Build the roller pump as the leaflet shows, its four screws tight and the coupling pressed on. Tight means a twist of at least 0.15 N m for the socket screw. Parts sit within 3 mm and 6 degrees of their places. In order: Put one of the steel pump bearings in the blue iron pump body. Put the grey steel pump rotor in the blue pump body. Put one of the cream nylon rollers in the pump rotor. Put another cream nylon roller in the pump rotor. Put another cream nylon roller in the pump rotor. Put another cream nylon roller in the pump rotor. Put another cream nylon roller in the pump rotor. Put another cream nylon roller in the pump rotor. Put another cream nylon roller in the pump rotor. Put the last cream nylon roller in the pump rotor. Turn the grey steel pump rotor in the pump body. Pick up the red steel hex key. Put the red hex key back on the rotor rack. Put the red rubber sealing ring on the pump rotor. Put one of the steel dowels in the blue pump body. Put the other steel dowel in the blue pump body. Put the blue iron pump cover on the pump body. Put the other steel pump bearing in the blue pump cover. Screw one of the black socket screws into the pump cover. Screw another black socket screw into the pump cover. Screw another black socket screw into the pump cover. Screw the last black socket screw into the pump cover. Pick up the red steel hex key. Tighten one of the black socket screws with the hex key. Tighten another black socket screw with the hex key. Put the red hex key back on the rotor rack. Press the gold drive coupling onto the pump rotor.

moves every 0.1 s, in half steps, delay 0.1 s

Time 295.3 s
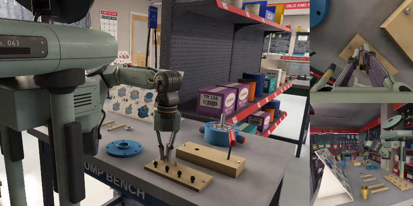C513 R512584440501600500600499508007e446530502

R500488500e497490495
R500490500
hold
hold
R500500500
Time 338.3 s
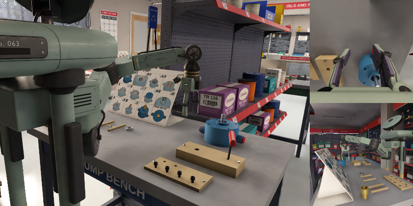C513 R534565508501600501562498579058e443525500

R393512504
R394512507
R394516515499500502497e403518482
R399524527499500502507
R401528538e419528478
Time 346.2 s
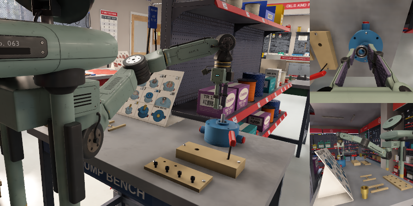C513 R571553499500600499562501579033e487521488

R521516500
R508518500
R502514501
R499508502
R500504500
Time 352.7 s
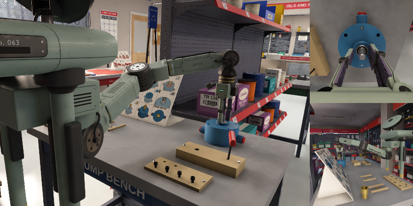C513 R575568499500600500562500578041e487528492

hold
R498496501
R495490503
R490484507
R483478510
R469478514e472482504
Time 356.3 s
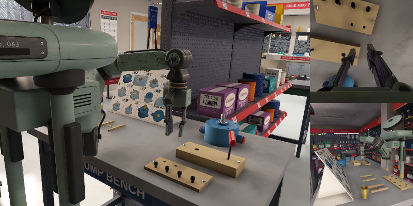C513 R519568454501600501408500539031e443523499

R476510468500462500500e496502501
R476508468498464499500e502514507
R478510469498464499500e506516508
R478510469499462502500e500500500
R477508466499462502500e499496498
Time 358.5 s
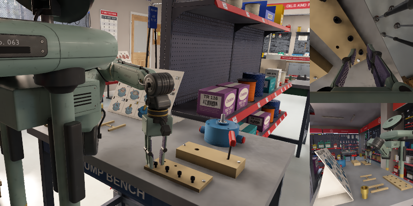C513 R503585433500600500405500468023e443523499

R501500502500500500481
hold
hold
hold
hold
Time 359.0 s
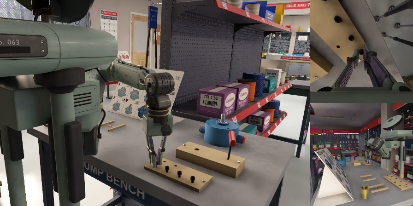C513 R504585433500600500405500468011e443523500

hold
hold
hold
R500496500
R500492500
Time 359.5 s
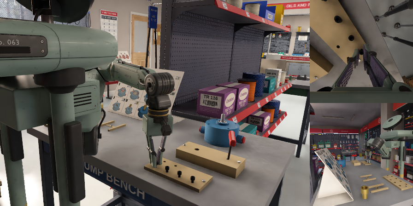C513 R504585433500600500405500468010e443523500

R500484500
R501478502
R504472507
R511468514
R519464522
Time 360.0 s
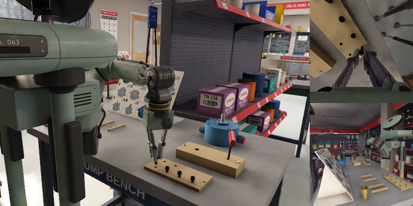C513 R505579435500600500405500468010e442522499

R524462532500498500500
R532460541500494500500
R539464545502488501500
R548472551502480501500
R551482554501472498500
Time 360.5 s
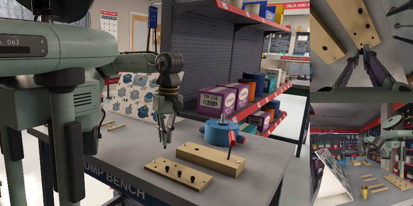C513 R514569445499600500408499460010e442521498

R554486559501468498500
R555486562502466499500
R555486562502466499500
R554484564502466499500e527504501
R556484564501464498500e537518509
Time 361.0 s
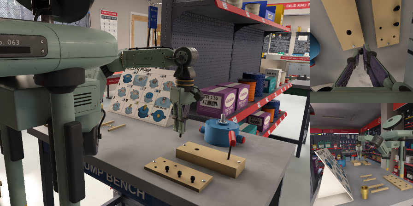C513 R528565462500600500425500434010e447519497

R558486565501464498500
R557486562502466499500
R557486560502466499500
R558486558502466499500
R556490558500468500500
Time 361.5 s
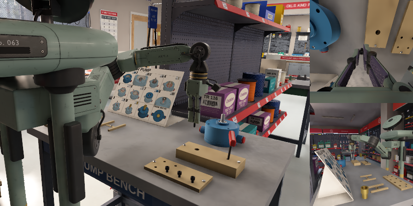C513 R544561478500600500450500414010e457519497

R551494554501474498500
R549498554502480499500
R543500552502488499500e536502492
R538504549501492498500
R531506542501494498500
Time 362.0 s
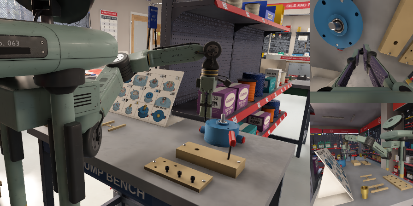C513 R556561492500600500465500406010e468520495

R526508533
R517514520502498501500
R508518509
R501516502
R499510502
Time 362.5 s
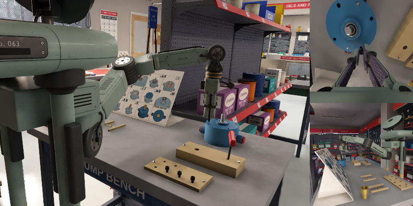C513 R560564497500600500467500406010e472523495

R500506500
R500502500
hold
hold
R500502500
R502504501
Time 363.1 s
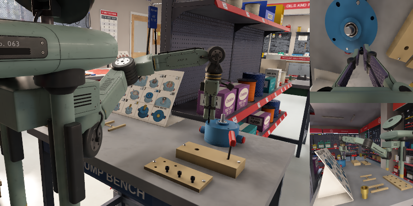C513 R560565497500600500466500406010e472523496

R502506501
R502506501
R500506500
R498506499
R498506499
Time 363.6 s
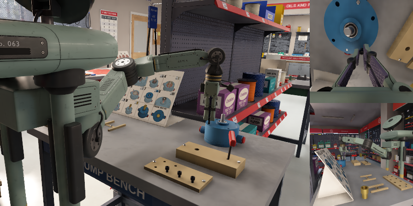C513 R560567497500600500466500406010e472524496

R500504500
hold
hold
hold
R500504500
R500506500
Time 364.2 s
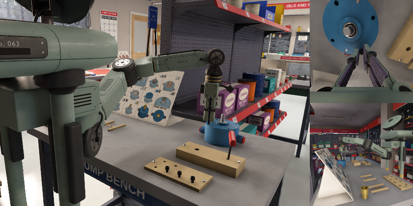C513 R560567497500600500466500406010e471524496

R499506502
R500504500
R500506500
R500506500
R500506500e496496499
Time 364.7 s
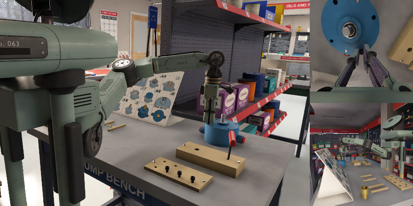C513 R560569497500600500466500406010e471525497

R500504500
hold
hold
R501502498
R501504498
R501506498
hold
R499508498
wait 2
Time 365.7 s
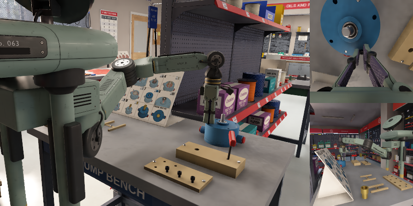C513 R560570498500600501467501406010e471524497

R501506498
hold
R501504498
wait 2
R501502498500514500500
R501502498500534500500
R501502498500554500500
R501504498500572500500e502514507
R501502498500592500500
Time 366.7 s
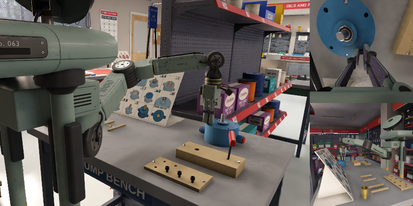C513 R560570498500600501435501424010e471527498

R501502498500602500500e504520507
R501504498500606500500
R501504498500608500500e505520506
R501504498499608502500
R501504498499610502500
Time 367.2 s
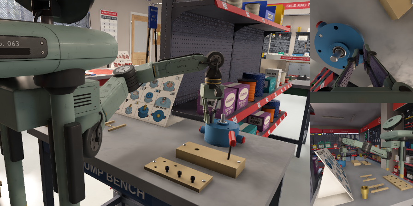C513 R560570498500600501400500509010e473532499

R499504498500610500500e505518506
R499504498500606500500
R499504498500606500500e503514505
R499504498499610502500e498494499
R499504498499606502500e496490499
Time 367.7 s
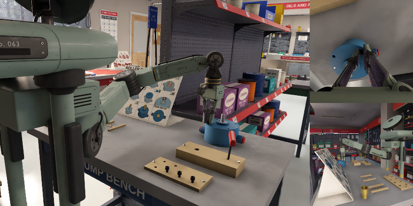C513 R560570498501600500453500588010e473535500

R499504498500608500500
R498504499500608500500e503514503
R501506498499608502500e499494498
R501506498499610502500e497490497
R498506499500610500500
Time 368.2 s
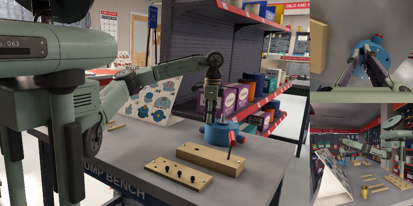C513 R560570498500600500548500588009e473534500

R498506499500608500500e501516504
R498506499500608500500e498496499
R500506500500608500500e496492499
R500506500499608502500
R500506500499610502500e505514504
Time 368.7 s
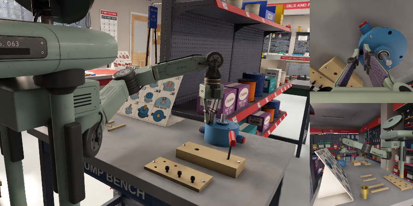C513 R560570498500600500600500509009e473535500

R501504498500608500500e498494499
R501504498500608500500e497490497
R501504498500606500500
R500504500500598500500e505512504
R501504498500584500500
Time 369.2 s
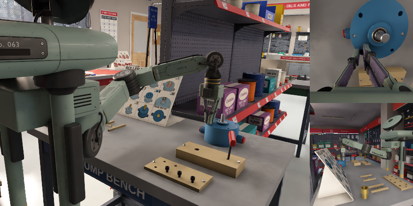C513 R560570497500600500564500423009e473536500

R501504498500564500500
R501504498500546500500
R501504498500524500500
hold
hold
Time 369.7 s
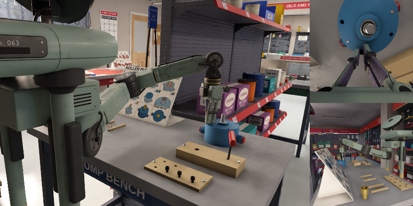C513 R560570498501600500534500406009e474538501

R501504498499500502515
hold
R501502498500500500505
hold
R498500501
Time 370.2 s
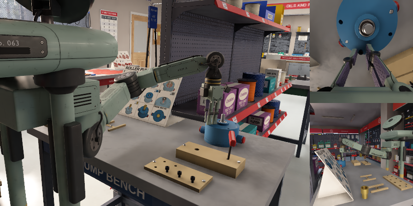C513 R560570497500600500533500406015e474538501

hold
R500498500500500500503
hold
hold
hold
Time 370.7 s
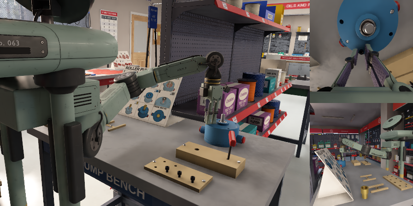C513 R560570497500600500533500406018e474538501

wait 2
R500502500500484500500e499492498
R501500498500466500500
R500500500500446500500
R500500500500428500500e496488499
R500500500500412500500
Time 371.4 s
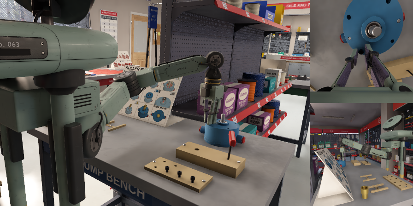C513 R560570497500600500566500425018e473536500

R500500500500400500500e493480496
R500502500500394500500
R500498500500392500500e493480494
R501498498498392499500
R501500498500394500500e493480494
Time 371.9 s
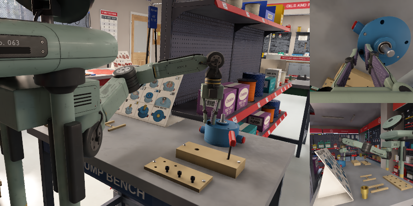C513 R560570497500600500599500511018e472531499

R500502500500394500500
R500500500500392500500e492476491
R500500500501392498500
R500498500500394500500e493476490
R500498500498394499500e497490495
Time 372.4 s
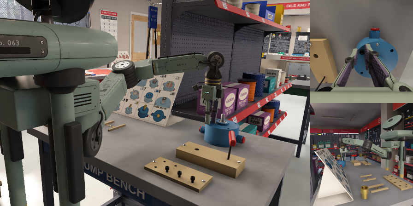C513 R560570497500600500546500589018e471525497

R500498500500394500500
R501502502500394500500
R501500502500392500500e501508504
R500500500500394500500
R500502500500392500500
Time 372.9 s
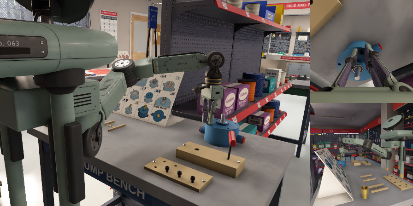C513 R560570498500600500452500587018e471525497

R500502500500392500500e500506500
R502500501500394500500
R502500501500394500500
R500498500501394498500e499500502
R500500500501394498500
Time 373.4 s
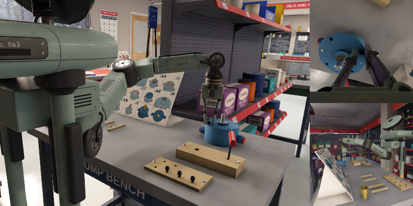C513 R560570498500600501400500508018e471525497

R499502502498392499500e499504502
R500500500498394499500e499504502
R498500499500394500500
R498500501500404500500
R499500502500418500500e496480493
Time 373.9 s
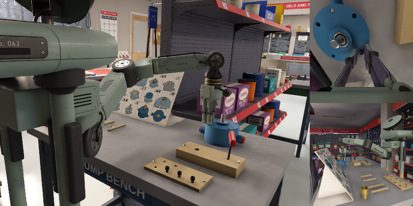C513 R560570497500600500437500423018e471525497

R500500500500438500500
R501498498500456500500
R500500500500478500500
hold
hold
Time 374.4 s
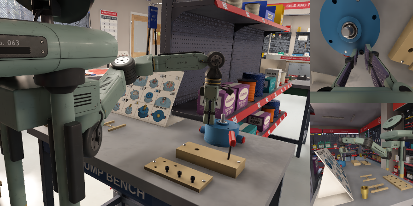C513 R560570497500600500467500406018e471522495

R500500500500500500482
hold
hold
hold
hold
hold
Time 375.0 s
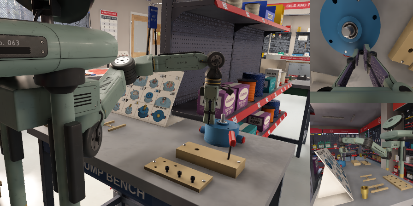C513 R560570498500600500467500406011e471522496

hold
hold
R500500500500516500500
R500500500500534500500
R501500498500554500500e501510504
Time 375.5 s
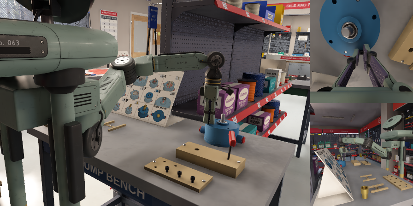C513 R560570498500600500460500408010e471523496

R501500498500572500500
R501500498500590500500
R501500498500602500500e502520507
R501500498500604500500
R500500500500606500500
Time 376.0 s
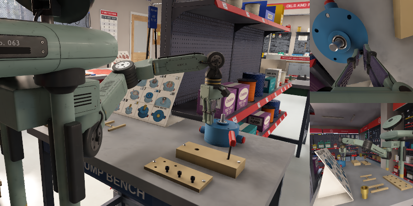C513 R560570498500600500407500462010e472528498

R500500500500606500500e504520507
R501500498500608500500
R501500498500606500500e503516505
R501500498500606500500
R501500498500608500500e503518505
